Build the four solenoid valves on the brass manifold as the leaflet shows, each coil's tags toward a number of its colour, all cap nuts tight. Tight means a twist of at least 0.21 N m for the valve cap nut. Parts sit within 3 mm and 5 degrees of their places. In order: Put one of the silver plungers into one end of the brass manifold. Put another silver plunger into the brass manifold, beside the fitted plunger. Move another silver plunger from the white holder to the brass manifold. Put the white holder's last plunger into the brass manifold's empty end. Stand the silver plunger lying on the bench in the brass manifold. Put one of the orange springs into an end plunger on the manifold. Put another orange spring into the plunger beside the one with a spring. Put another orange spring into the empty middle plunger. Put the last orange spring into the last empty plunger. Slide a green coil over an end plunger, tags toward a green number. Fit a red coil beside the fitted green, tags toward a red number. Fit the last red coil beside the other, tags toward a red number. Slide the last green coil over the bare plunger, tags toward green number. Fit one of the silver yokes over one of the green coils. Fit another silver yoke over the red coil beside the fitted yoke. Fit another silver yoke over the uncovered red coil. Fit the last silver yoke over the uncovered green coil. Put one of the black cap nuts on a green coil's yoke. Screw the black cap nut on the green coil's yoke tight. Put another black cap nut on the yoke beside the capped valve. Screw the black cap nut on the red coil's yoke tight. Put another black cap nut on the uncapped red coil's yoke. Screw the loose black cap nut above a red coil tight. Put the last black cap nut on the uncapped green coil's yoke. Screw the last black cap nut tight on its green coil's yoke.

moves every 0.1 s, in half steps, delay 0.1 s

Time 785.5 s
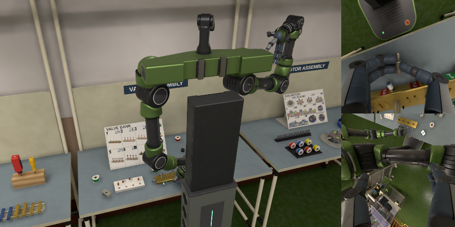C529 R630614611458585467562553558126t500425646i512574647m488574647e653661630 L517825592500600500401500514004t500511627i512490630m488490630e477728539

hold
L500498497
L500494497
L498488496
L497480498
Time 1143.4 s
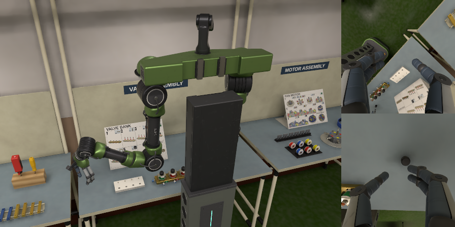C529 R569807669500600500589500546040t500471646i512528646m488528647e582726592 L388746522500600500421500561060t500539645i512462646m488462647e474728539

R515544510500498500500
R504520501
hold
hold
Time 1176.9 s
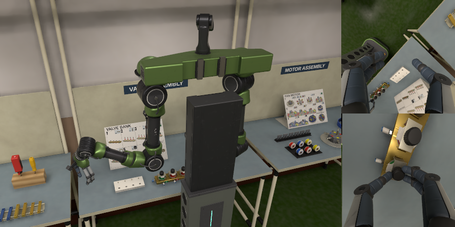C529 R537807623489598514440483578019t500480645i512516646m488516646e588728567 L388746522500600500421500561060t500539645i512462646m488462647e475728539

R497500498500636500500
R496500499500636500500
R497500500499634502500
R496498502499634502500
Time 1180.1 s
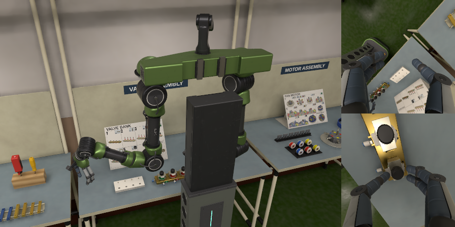C529 R537806623495598517475483595034t500474645i512525646m488525646e589728565 L388746522500600500421500561060t500539645i512462646m488462647e475728539

R503500502501356498500
R502500501500356500500
R502500501500356500500
R503498500501354498500
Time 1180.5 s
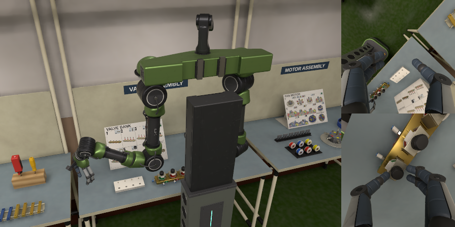C529 R537806623482598505406482530034t500474645i512525646m488525646e589728566 L388746522500600500421500561060t500539645i512462646m488462647e475728539

R503498500501354498500
R502500501501356498500
R502500501501356498500
R500498503502356501500
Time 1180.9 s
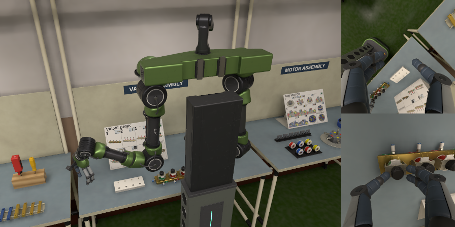C529 R537806624484598491412482456034t500474645i512525646m488525646e592727565 L388746522500600500421500561060t500539645i512462646m488462647e475728539

R502498501502356501500
R500500500502356501500
R498500499502356501500
R498502499502362501500
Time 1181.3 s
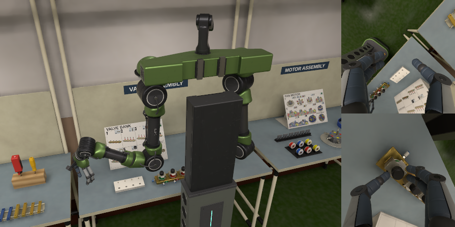C529 R537806624497598482479481404034t500474645i512525646m488525646e596726561 L388746522500600500421500561060t500539645i512462646m488462647e475728539

R499504502502370504500
R499504502502396504500
R499502502502438504500
R500500500502474501500
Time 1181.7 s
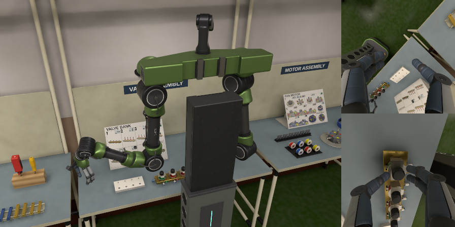C529 R536807624509598484549482415034t500474645i512525646m488525646e597726558 L388746522500600500421500561060t500539645i512462646m488462647e475728539

hold
R503500500
hold
Rt500504500i500495500m500495500
hold
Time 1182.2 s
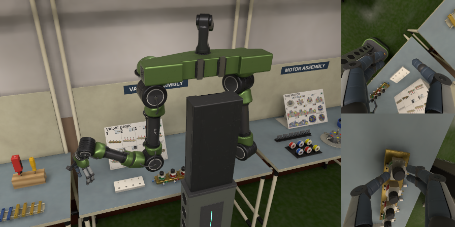C529 R536807624509598485555483418033t500474645i512525646m488525646e597726557 L388746522500600500421500561060t500539645i512462646m488462647e475728539

Rm500495500
Rt500504500i500495500m500495500
Ri500496500m500495500
Rt500504501i500495500m500495500
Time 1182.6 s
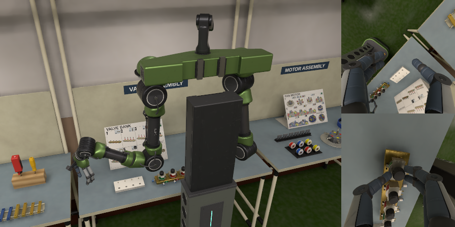C529 R536807624509598485555483418024t500479645i512520646m488520647e597726557 L388746522500600500421500561060t500539645i512462646m488462647e475728539

Rt500499501i500499500m500499500
Rt500508497i500494497m500493497
Rt500517492i500487494m500486494
Rt500524488i500481492m500481492
R501498498500508500500
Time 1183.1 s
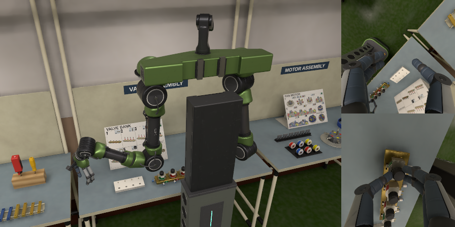C529 R536807624509598485555483418019t500481644i512517646m488517646e598726557 L388746522500600500421500561060t500539645i512462646m488462647e475728539

R503498500500528500500t500522490m500481492
R504496498500558500500
R505496496500590500500
R505496496500614500500
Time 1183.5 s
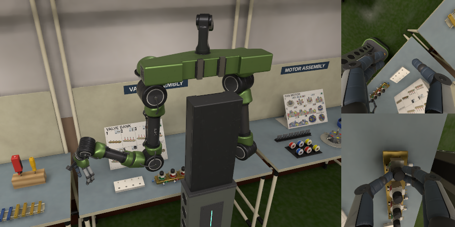C529 R536807624506598483535482408018t500482644i512517646m488517646e598726558 L388746522500600500421500561060t500539645i512462646m488462647e475728539

R505496496500630500500
R505498496501636498500
R505498496501638498500
R503498495500638497500
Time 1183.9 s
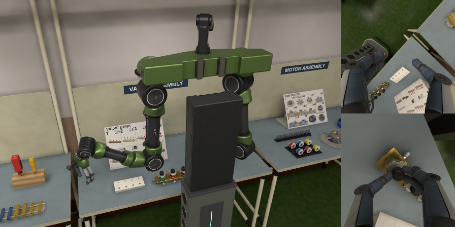C529 R537807624492598484461482410018t500481644i512516645m488517646e597726560 L388746522500600499421500561060t500539645i512462646m488462647e475728539

R503498495498638499500
R503498495498638499500
R502498494498638499500
R502498494498636499500
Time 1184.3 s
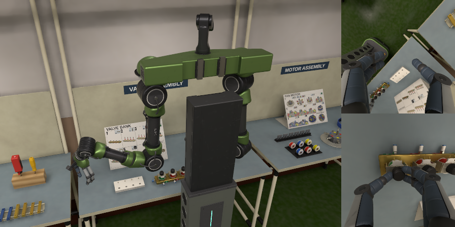C529 R537807623483598495406482470018t500481644i512516645m488517646e593727564 L388746522500600500421500561060t500539645i512462646m488462647e475728539

R502498494498636499500
R499498494497636500500
R499498494497638500500
R498498496497638500500
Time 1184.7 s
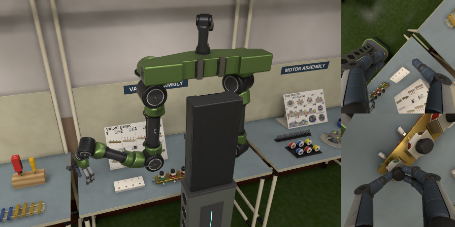C529 R537807623485598510415482550018t500481644i512516645m488517646e589728566 L388746522500600500421500561060t500539645i512462646m488462647e475728539

R500498497497636500500
R500498497499636502500
R500498497500636500500
R498498499500638500500
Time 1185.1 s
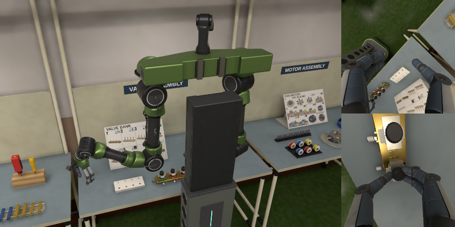C529 R537807623497598517480482596017t500482644i512516645m488517646e588728566 L388746522500600500421500561060t500539645i512462646m488462647e475728539

R500498500499638502500
R500498500499636502500
R500498500500636500500
R502498501500636500500
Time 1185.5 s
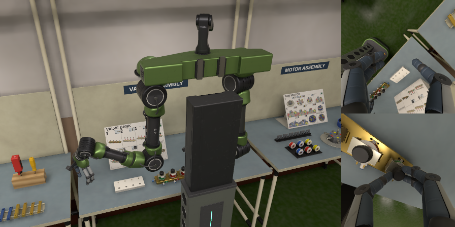C529 R536807623511599513559483579017t500482644i512516645m488516646e590727563 L388746522500600500421500561060t500539645i512462646m488462647e475728539

R502498501502638501500
R502498501502626501500
R503498500502596501500
R503496500502568501500
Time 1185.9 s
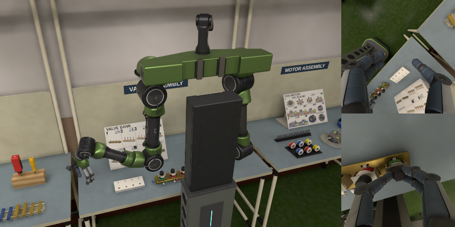C529 R536807623517599500598483507017t500482644i512516646m488517646e594726558 L388746522500600500421500561060t500539645i512462646m488462647e475728539

R503496500503552500500
R503496500503546500500
R503496500501544498500
R503496500501544498500
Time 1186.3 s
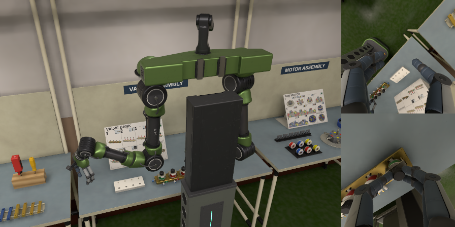C529 R536807623516599495596483476017t500482644i512516646m488516646e595726557 L388746522500600500421500561060t500539645i512462646m488462647e475728539

R503496500501544498500
R503496500501544498500
R504496498501544498500
R504496498501540498500
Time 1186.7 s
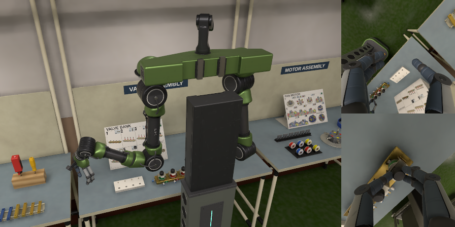C529 R536807624514599490586483451017t500482644i512516646m488516646e596726556 L388746522500600500421500561060t500539645i512462646m488462647e475728539

hold
R502496497
R502496497501502498500
hold
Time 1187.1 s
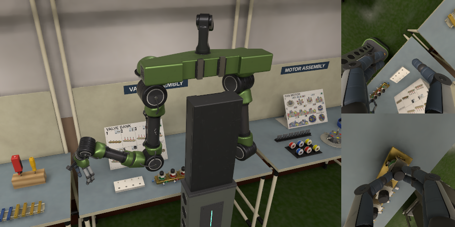C529 R536807624513599489580483442017t500482644i512516646m488516646e597725556 L388746522500600499421500561060t500539645i512462646m488462647e475728539

hold
R502496497501476498500t500514495i500490497m500489496
R502494497501448498500t500502499i500498499m500498499
R503494495501412498500t500499500i500501500m500501500
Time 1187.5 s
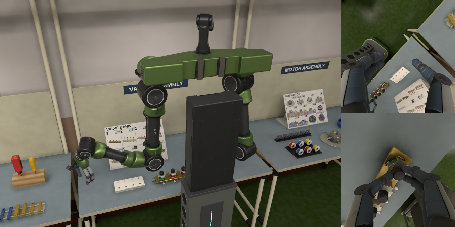C529 R536807624514599490583483447018t500481644i512517646m488517646e597725556 L388746522500600500421500561060t500539645i512462646m488462647e475728539

R503492495501386498500t500498500i500502500m500503500
R502494494500370500500t500498500i500504500m500504500
R502498494499364502500t500497500i500506500m500506500
R502500497499360502500t500495500i500506500m500506500
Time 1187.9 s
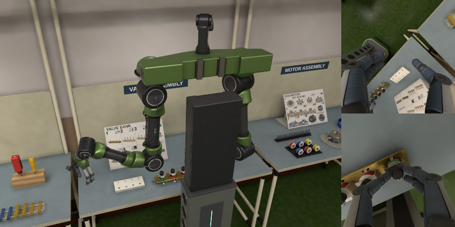C529 R536806623518598502598482512025t500477645i512519646m488520646e595726557 L388746522500600500421500561060t500539645i512462646m488462647e475728539

R502500497499360502500
R503502500499360502500t500498500i500503500
R504504498500366500500t500500501i500502501
R504504498500404500500
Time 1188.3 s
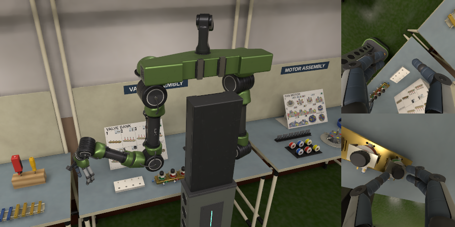C529 R537807623509598515555483582035t500473645i512525646m488525646e591727561 L388746522500600500421500561060t500539645i512462646m488462647e475728539

R502502497498450499500
hold
hold
hold
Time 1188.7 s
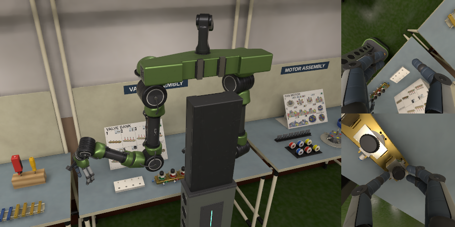C529 R537807622504599516526483595035t500473646i512526647m488525646e590727564 L388746522500600500421500561060t500539645i512462646m488462647e475728539

R503500500500500500500t500504500i500496500m500498501
Rt500506500i500494500m500496501
hold
Rt500506500i500494500m500494500
Rt500506500i500494500m500494500
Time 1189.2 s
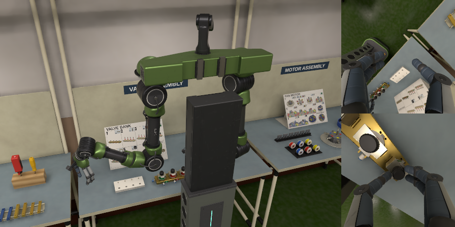C529 R537807623505599516526483595026t500478646i512521647m488522647e590727564 L388746522500600500421500561060t500539645i512462646m488462647e475728539

Rt500501500i500497500m500494500
R500498500500502500500i500499499m500494499
R500500500500514500500t500507497i500494498m500496498
R500500500500528500500t500517493i500487495m500490495
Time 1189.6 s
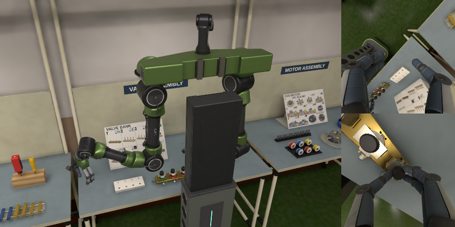C529 R537807622505599516526483595022t500479646i512519647m488518647e590727564 L388746522500600500421500561060t500539645i512462646m488462647e475728539

R500500500500540500500t500521491i500484494m500486494
R499498502500544500500
R500498503502546501500t500520492m500486495
R500498503502546501500i500484495
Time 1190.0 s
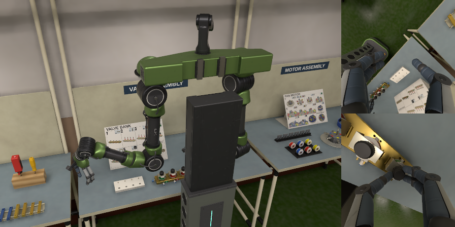C529 R536807622508599515545483588018t500481645i512518647m488517646e590727563 L388746522500600500421500561060t500539645i512462646m488462647e475728539

R500498503502546501500t500523490i500482493m500483493
R500498503500544500500t500525489i500481493m500482493
R502498501500544500500t500526488i500480492m500481492
R502496501500546500500
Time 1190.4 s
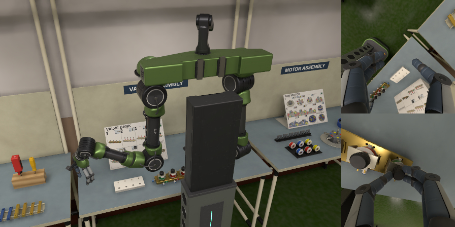C529 R536807623512599511570483569018t500482645i512517647m488516646e591727561 L388746522500600500421500561060t500539645i512462646m488462647e475728539

R502496501502546501500
R500496503502546501500
R500496503502544501500
R500496503500546500500
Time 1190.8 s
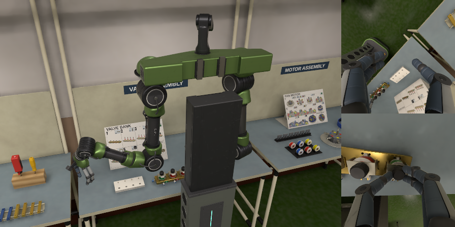C529 R536807623515599508585483550018t500482645i512517647m488516646e592727560 L388746522500600500421500561060t500539645i512462646m488462647e475728539

R502496504500546500500
R502498504501546498500
R502498504503546500500
R502498504503546500500
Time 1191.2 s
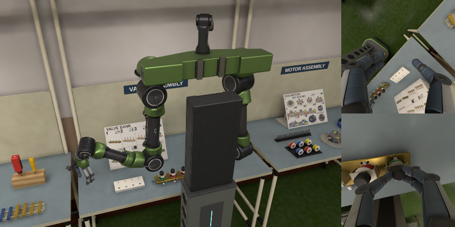C529 R536807623517599503596483522018t500482645i512517647m488516646e593726558 L388746522500600500421500561060t500539645i512462646m488462647e475728539

R502498504502546501500
R502498504500544500500
R502498504500536500500
R503498502501526498500
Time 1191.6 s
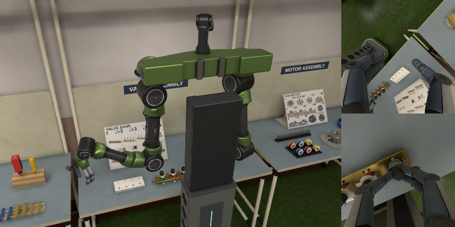C529 R536807623517599498598483495017t500482645i512517647m488516646e594726557 L388746522500600500421500561060t500539645i512462646m488462647e475728539

R503498502503520500500
R503498502503516500500
R503498502500516500500
R503498502500516500500
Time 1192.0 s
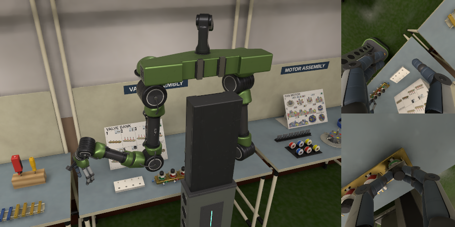C529 R536807623516599497597483484017t500482645i512517647m488517646e595726557 L388746522500600500421500561060t500539645i512462646m488462647e475728539

R503500500500496500500
hold
hold
hold
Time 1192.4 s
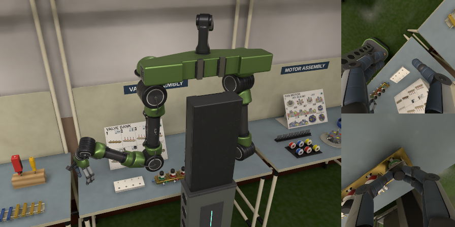C529 R536807623516599497597484484017t500482645i512517647m488517646e595726557 L388746522500600500421500561060t500539645i512462646m488462647e475728539

hold
Rt500514495i500489496m500489496
Rt500501500i500499500m500499500
Rt500499500i500501500m500501500
Rt500498500i500502500m500502500
Rt500497500i500503500m500503500
Rt500493500i500508500m500508500
Rt500485500i500514500m500515500
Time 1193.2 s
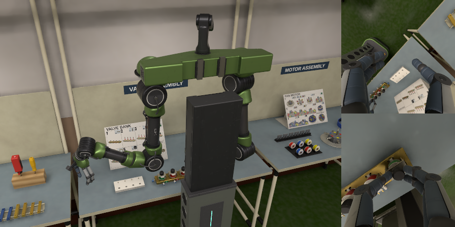C529 R536807623516599497597483484024t500479645i512520647m488519647e595726557 L388746522500600500421500561060t500539645i512462646m488462647e475728539

Rt500488500m500512500
Rt500490500
Rt500496500
Rt500500501
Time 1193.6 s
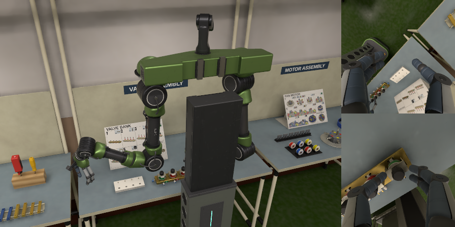C529 R536807623516599497597483484051t500465645i512533647m488533647e595726557 L388746522500600500421500561060t500539645i512462646m488462647e475728539

Rt500501500
R500496500
R501488498
R501482498
R504476498
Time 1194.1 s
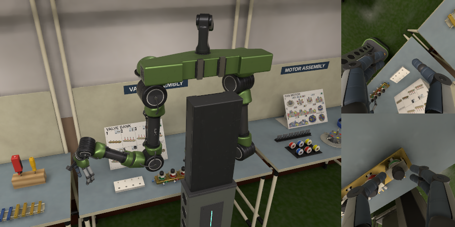C529 R536806623516599497597483484050t500465645i512533647m488533647e595726556 L388746522500600500421500561060t500539645i512462646m488462647e475728539

R503462500500500503500
R504436498503500507500
R503410495502500514500
R506386495505500521500
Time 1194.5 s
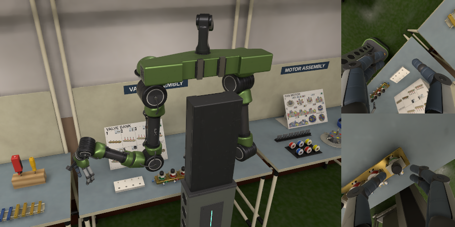C529 R536798623514599498598486484050t500465645i512533647m488533647e596725555 L388746522500600500421500561060t500539645i512462646m488462647e475728539

R507382497504500522500
R506396499504500518500
R504424501502500511500
R503458502501500506500
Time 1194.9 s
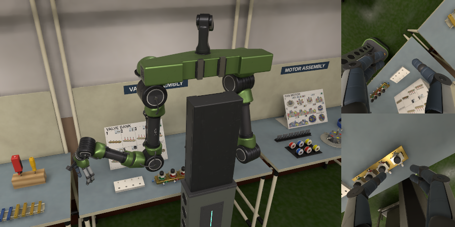C529 R537778623501600500599499484050t500465645i512533647m488533647e599723547 L388746522500600500421500561060t500539645i512462646m488462647e475728539

hold
hold
hold
R501500498
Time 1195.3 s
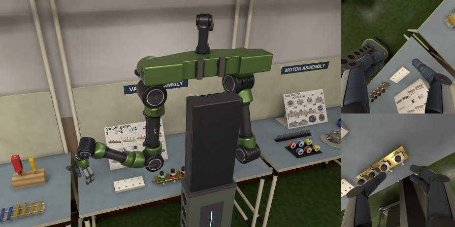C529 R537775623500600500599500484050t500465645i512533647m488533647e598723546 L388746522500600500421500561060t500539645i512462646m488462647e475728539

hold
hold
hold
hold
